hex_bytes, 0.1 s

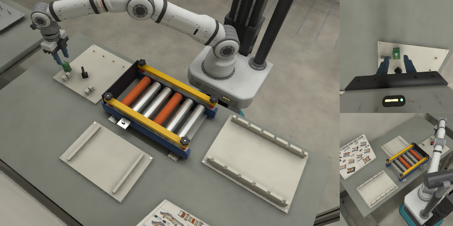R -466 815 817, 0 100 -1, 36 1 93, 41. Base. Camera 1722, 2 84 55, 100 -2 0

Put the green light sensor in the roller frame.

7FE80187E800800800AC4800800800
